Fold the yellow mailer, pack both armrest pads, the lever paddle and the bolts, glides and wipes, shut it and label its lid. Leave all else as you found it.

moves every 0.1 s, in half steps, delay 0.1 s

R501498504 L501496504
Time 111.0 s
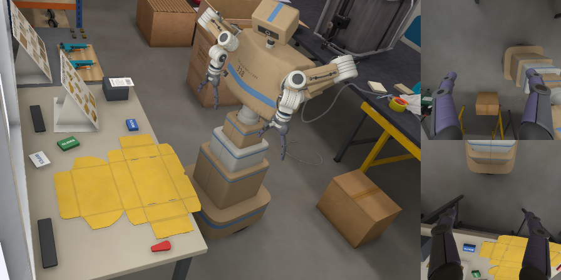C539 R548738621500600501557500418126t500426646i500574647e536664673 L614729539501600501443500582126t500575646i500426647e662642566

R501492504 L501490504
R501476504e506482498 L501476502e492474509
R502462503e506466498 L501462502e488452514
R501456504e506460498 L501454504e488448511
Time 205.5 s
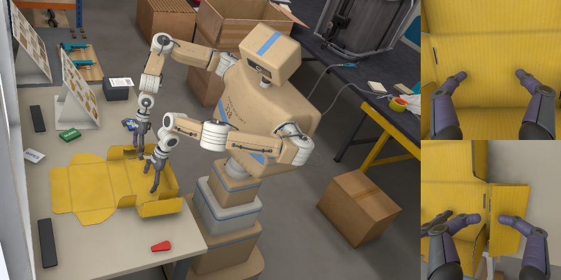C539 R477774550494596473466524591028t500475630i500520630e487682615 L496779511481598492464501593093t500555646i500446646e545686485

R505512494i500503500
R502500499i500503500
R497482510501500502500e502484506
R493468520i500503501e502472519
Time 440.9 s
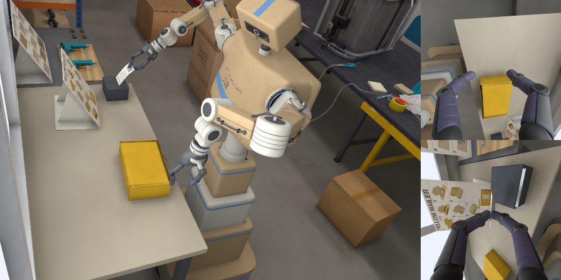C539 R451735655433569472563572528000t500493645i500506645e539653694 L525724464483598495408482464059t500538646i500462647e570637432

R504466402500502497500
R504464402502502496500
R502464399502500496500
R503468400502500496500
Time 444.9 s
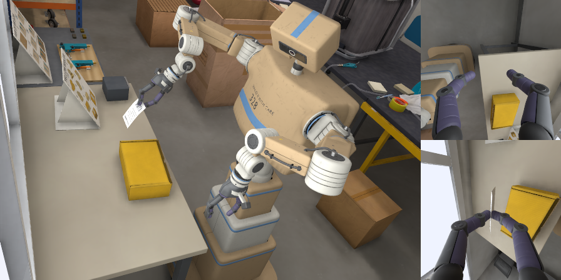C539 R477710547440576474569565532000t500493645i500506646e508646615 L556724436483598494410482460059t500538646i500462647e604637406

R534554459498506507500e486488408
R539562448496506508500e490488377
R541562444496506508500e503486360
R543560448496506508500e521492344
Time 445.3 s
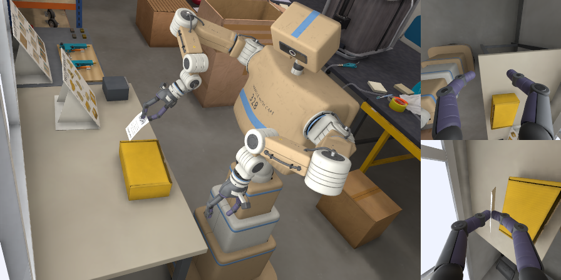C539 R483722538436572475567569528000t500493645i500506646e506643598 L556724436483598494410483460059t500538646i500462647e603637406

R543558450496508508500e539504341
R539552456498506507500e548514361 L504496502
R533544460498504507500e545528394
R524528475498504504500e530528437
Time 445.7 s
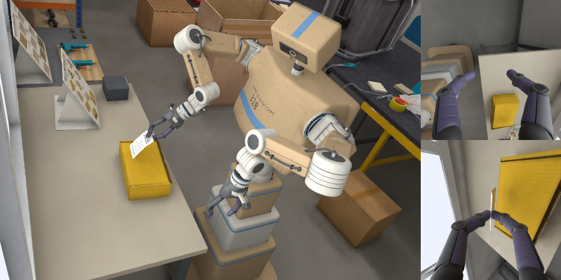C539 R490734528431568476564573524000t500494645i500506646e513644565 L556724436483598494410482460059t500538646i500462647e603637406

R514514489e517512470
R509506498e513502480
R506500501e509498488
R504498502500500500500e503496498
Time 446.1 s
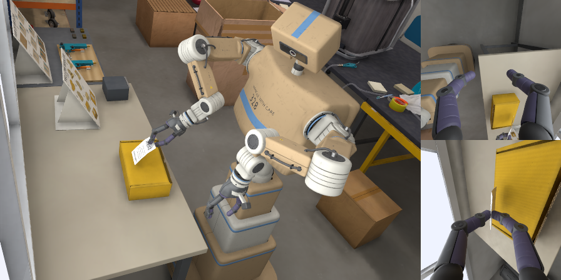C539 R494738524429567477563575522000t500494645i500506646e518647554 L556724436483598494410482460059t500538646i500462647e603636406

Re502498499
hold
hold
hold
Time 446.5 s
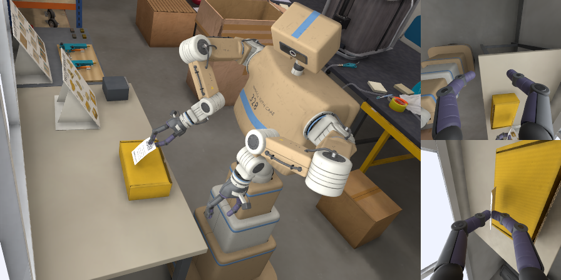C539 R494738524429567477563575522000t500494645i500506646e519646553 L556724436483598494410482460059t500538646i500462647e603637406

hold
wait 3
R499518506t500515492i500480489
R495540506t500524486i500468479
R492548503t500527482i500463472
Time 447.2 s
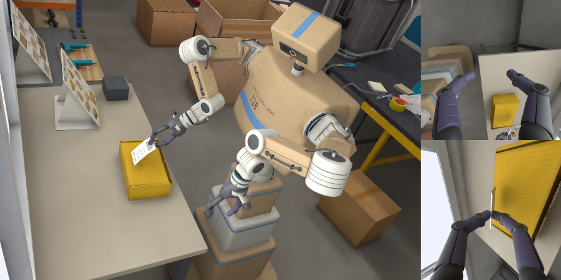C539 R494739524429567477563575522000t500494645i500506646e519648553 L556724436483598494410482460059t500538646i500462647e603637406

R497544502498498501500e490546510
R505540504i500462472e486552515
R513536508t500525483
R516532508
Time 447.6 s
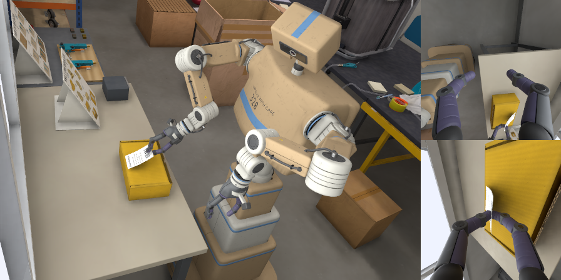C539 R493750524429566476563575522000t500496644i500506645e517658555 L556724436483598494410482460059t500538646i500462647e603637406

R518530507e500538503
R515528506e495542514
R513524508500500497500e495532516
R508512507505502486500e480498530
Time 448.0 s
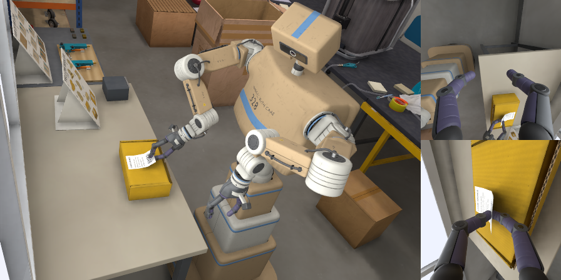C539 R496758525429566476562575522000t500496644i500506645e517668556 L556724436483598494410482460059t500538646i500462647e603637406

R501502504509500476500t500520488i500470481e467470550
R496496501510500470500t500507497i500489495e463466560
R493494500510500467500t500499500i500501500e467474562
R492496499510500467500t500496500i500503500
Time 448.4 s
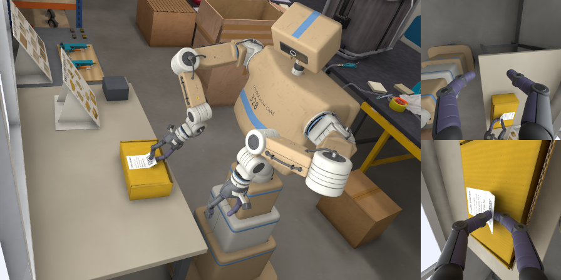C539 R496760526437575480571566525000t500496644i500506645e511665564 L556724436483598494410482460059t500538646i500462647e603637406

R489496498510498467500t500499500i500499499
R488496497509498468500t500498500i500500499
R489494498509500468500t500493501i500505500
R494496499510500467500t500488501i500509500
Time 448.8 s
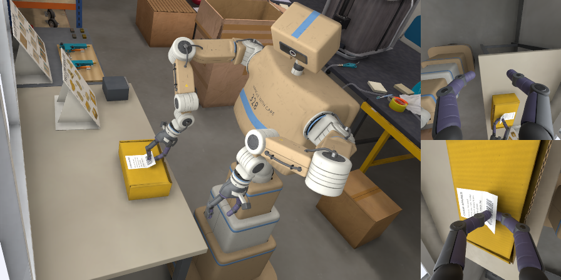C539 R494760525460591487586542530000t500493644i500509646e508660573 L556724436483598494410482460059t500538646i500462647e603637406

R496498501510500467500i500509501
R498500501510500470500t500492501i500513501
R502502503510500470500t500494501i500515502
R505504504512500469500t500495501i500517502
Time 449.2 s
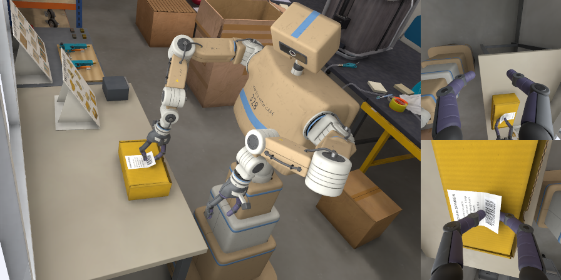C539 R493760525482598495593518532016t500481645i500514645e508659573 L556724436483598494410482460059t500538646i500462647e603637406

R505504504510500470500t500497500i500514501
R507504502506500481500t500498500i500512501
R510504503t500491501i500516500
R512504506500498497500t500488502i500515500
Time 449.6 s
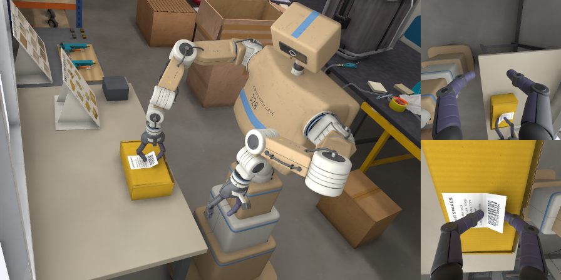C539 R494761525502600501595498532029t500480644i500525646e510661568 L556724436483598494410482460059t500538646i500462647e603637406

R513504508502498496500t500485502i500508500
R513502508502500496500t500482501i500501500
R513502508502500496500t500478501i500501500
R512504506t500480501
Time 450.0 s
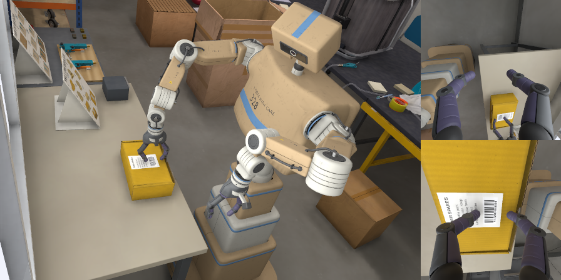C539 R496760526504600502594496533051t500470645i500538646e510661568 L557724436483598494410482460059t500538646i500462647e603637406

R510504507498500501500t500479500i500504500
R510506507500500503500t500484500i500504501
R509506506500500503500
R506504505t500493500i500502500
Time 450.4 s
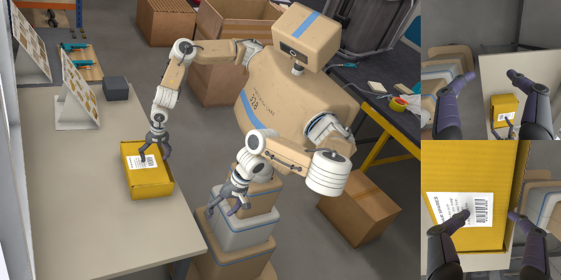C539 R498760526503600501594496533070t500453645i500539646e509661570 L556724436483598494410482460059t500538646i500462647e603637406

R498502504500500500500t500497501
R475490496500500503500t500500501
R452480489499500506500t500503501
R444484485t500508500
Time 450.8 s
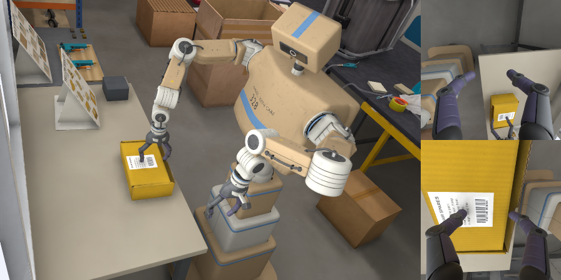C539 R497760526501600501594499533079t500446646i500542647e509660570 L556724436483598494410482460059t500538646i500462647e603637406

R449496486t500509500
R472510493t500507500
R492518499
R500512503
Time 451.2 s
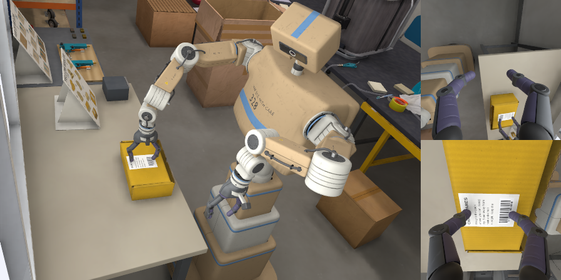C539 R486760523500600501594500533070t500455646i500542647e512662564 L556724436483598494410482460059t500538646i500462647e603637406

R504506505498500501500
hold
hold
hold
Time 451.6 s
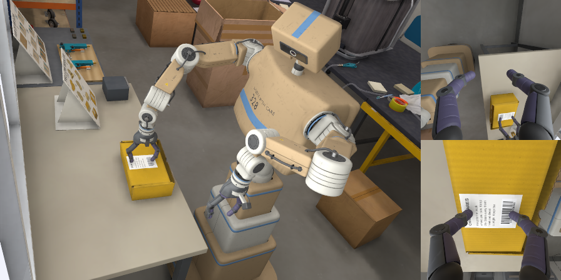C539 R486760522498600500594502533068t500458646i500542646e512663564 L556724436483598494410482460059t500538646i500462647e603637406

R505462504
R508420507t500493500i500505500
R518412527t500495500
R533426550t500495500i500506500e481438562
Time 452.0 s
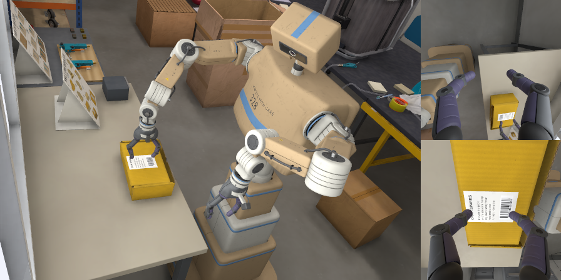C539 R486752522499600500594502533070t500456646i500543646e510657566 L556724436483598494410483460059t500538646i500462647e603637406

R541438572t500493500i500508500
R546446585t500495500i500505500
R549450588t500488500i500512500
R549450588t500496500i500504500
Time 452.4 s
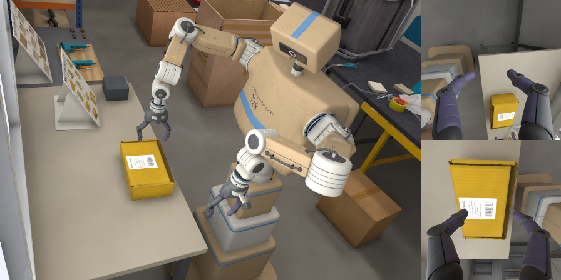C539 R494739536498600499594502533086t500448646i500551647e506645584 L556724436483598494410482460059t500538646i500462647e604637406

R548452584t500487500i500514500
R547454580t500498500i500503500
R544460575t500486500i500513500
R538468564i500512499e516476555
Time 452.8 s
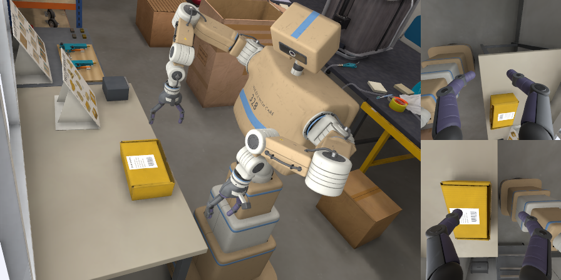C539 R504729554498600499594502533109t500437646i500562647e507638604 L556724436483598494410483460059t500538646i500462647e604637406

R528476544t500492500e515476536
R518486524t500496500i500505500e509484516
R510492513t500498500e505490504
Re503492500
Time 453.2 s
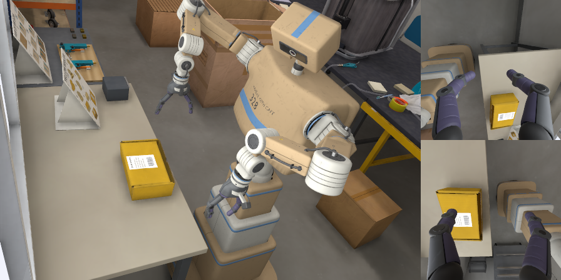C539 R510724563499600499594502533126t500427646i500574646e511634614 L556724436483598494410482460059t500538646i500462647e603637406

R502496503
hold
hold
hold
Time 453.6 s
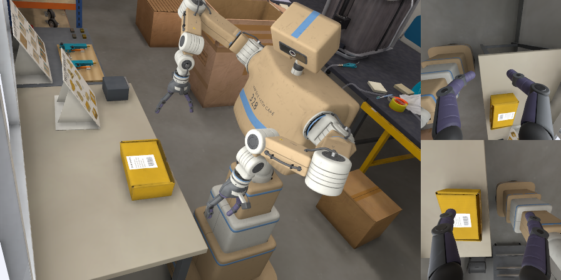C539 R510723565499600500595501533126t500425646i500574647e511633614 L556724436483598494410482460059t500538646i500462647e603637406

hold
hold
R502498499
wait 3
R488514464t500512500i500488500
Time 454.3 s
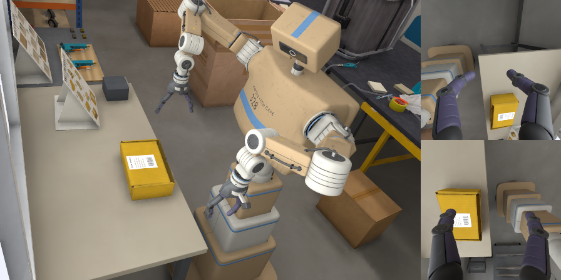C539 R510723564499600500594501533126t500425646i500574647e511633614 L556724436483598494410482460059t500538646i500462647e603637406

R472532429t500508502i500489503
R465538416t500502499i500497499
R466536418500498500500t500507499i500492499
R467536420i500493498
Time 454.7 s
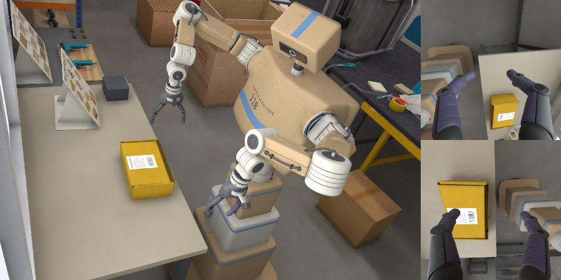C539 R504730550500600501594500533117t500432647i500566648e508636600 L556724436483598494410483460059t500538646i500462647e603637406

R467538420t500509499i500491499e502526406
R464538419t500507499i500490499e508532407
R462538419t500507500i500489500e513540408
R464540422500500503500t500506500i500488500
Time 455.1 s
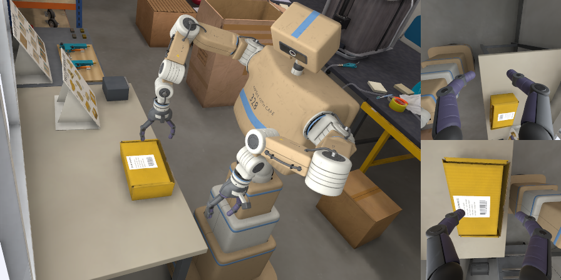C539 R497738534501600501594499534096t500443646i500556647e507643580 L556724436483598494410482460059t500538646i500462647e603637406

R468544427t500506500i500488500
R474550439t500507500i500488500
R482554459t500508500i500488500
R490554477497498502500t500508500i500488500
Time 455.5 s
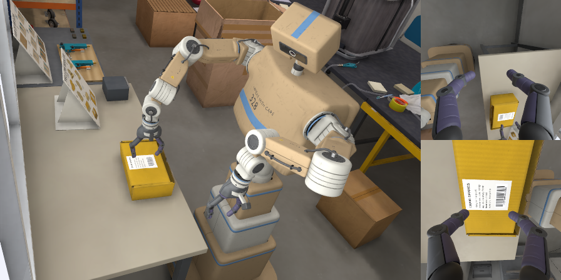C539 R489750517501600502594499534071t500452646i500540647e513653561 L556724436483598494410482460059t500538646i500462647e603637406

R500548493t500508500i500488500
R503536500t500508500i500488500
R501522502t500512500i500488500
R501512502t500512500i500488500
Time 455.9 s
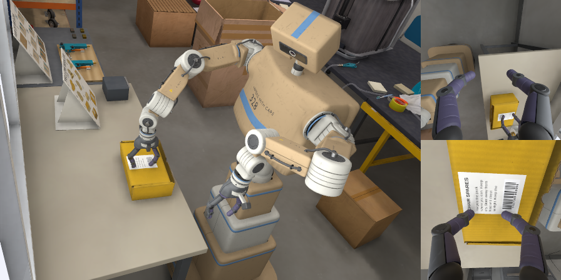C539 R488760514500600501594500535047t500462646i500526647e517663555 L556724436483598494410482460059t500538646i500462647e603637406

R504508502t500512500i500488500
R505508504t500512500i500499499
Rt500512500
Rt500504499i500488496
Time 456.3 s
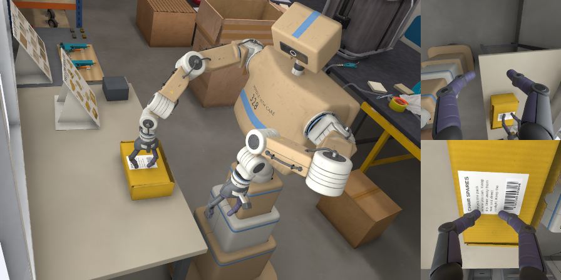C539 R488760514499600500594501535031t500474646i500522647e517664554 L557724436483598494410482460059t500538646i500462647e603637406

Rt500503499i500487497
Rt500501499i500492498
Rt500501500i500504501
Rt500500501i500511502
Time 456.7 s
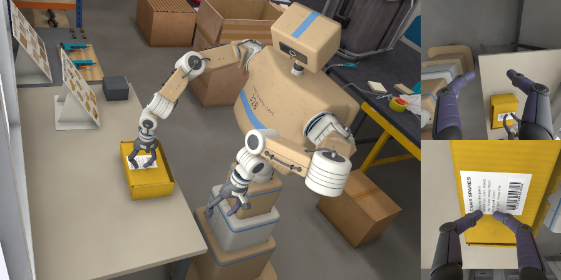C539 R487760514498600500594502534018t500476645i500511644e517664554 L556724436483598494410482460059t500538646i500462647e603637406

R509504506t500501501
hold
Rt500501501
hold
Rt500501501
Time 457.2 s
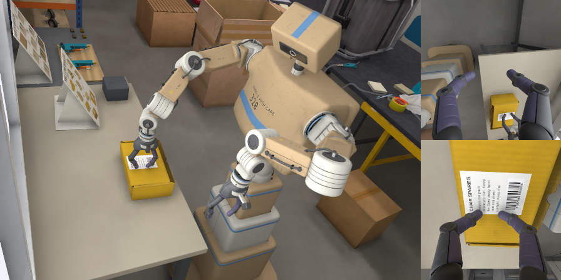C539 R487760514498600500594502534028t500476646i500522646e517664554 L556724436483598494410482460059t500538646i500462647e603637406

R509500506
R509468508t500502501
R508434517t500495500i500507500
R512424536502500499500t500493500e474450545
R525434556t500495499i500505500e468450564
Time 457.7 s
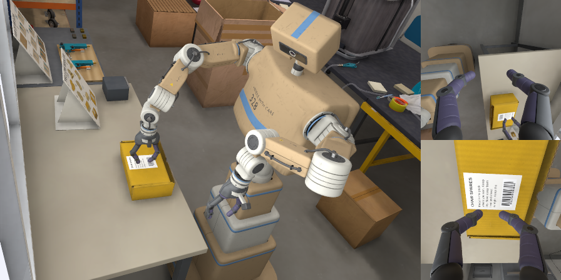C539 R488754514499600500594501535029t500477647i500523646e515658557 L556724436483598494410483460059t500538646i500462647e603637406

R534446572t500488499i500512500e467452580
R537452580t500495499i500506500e472458586
R537458580t500485500i500516500
R537458580t500496500i500506500
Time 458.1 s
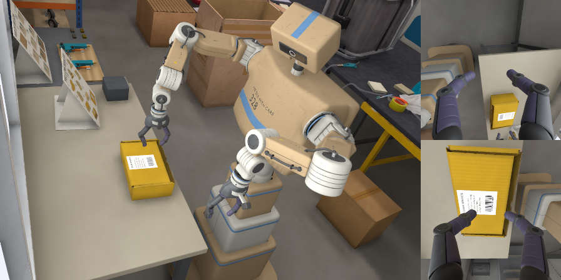C539 R495740530498600500594501535052t500465646i500534646e508648575 L556724436483598494410482460059t500538646i500462647e604637406

R537458580t500485500i500515500
R536458581t500495500i500505500
R537458582t500485500i500515500
R537460582t500493500i500505500e512460573
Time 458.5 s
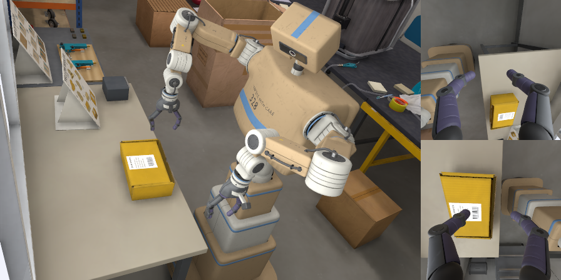C539 R502733545499600500594501535076t500453646i500546647e506641594 L556724436483598494410483460059t500538646i500462647e604637406

R532464573t500485500i500516500e517462562
R528468561t500478500i500522500e516474558
R521476544t500482500
R514486525i500512499
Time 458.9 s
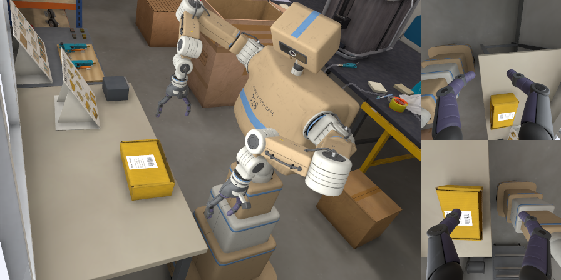C539 R509725560499600500594501535109t500436647i500562648e510634610 L556724436483598494410483460059t500538646i500462647e603637406

R507492512t500498499
R505496506
hold
hold
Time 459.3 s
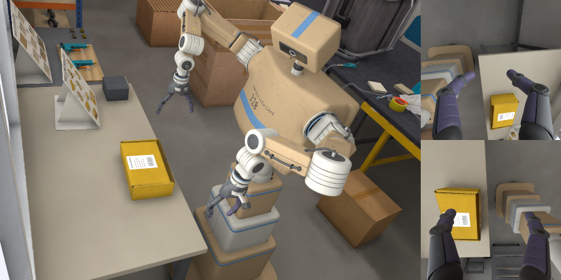C539 R511724564499600501594500535126t500426646i500574647e511633613 L556724436483598494410482460059t500538646i500462647e603637406

hold
R501498502
hold
hold
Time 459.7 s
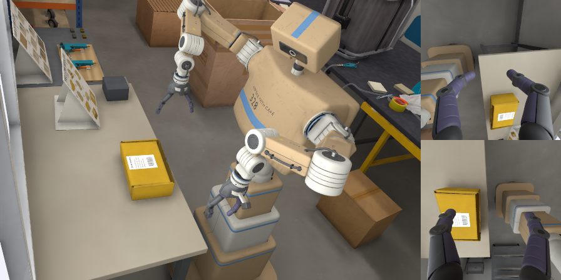C539 R511724564500600501594500535126t500425646i500574647e511633613 L556724436483598494410482460059t500538646i500462647e603637406

hold
hold
hold
hold
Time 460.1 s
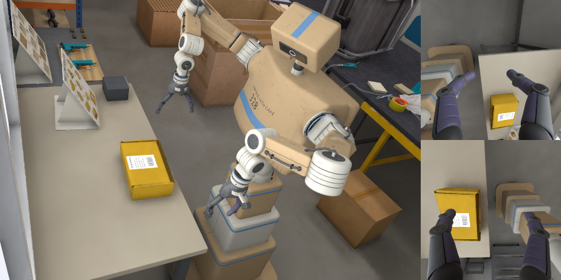C539 R511724564500600501594500535126t500425646i500574647e511633613 L556724436483598494410482460059t500538646i500462647e603637406

done
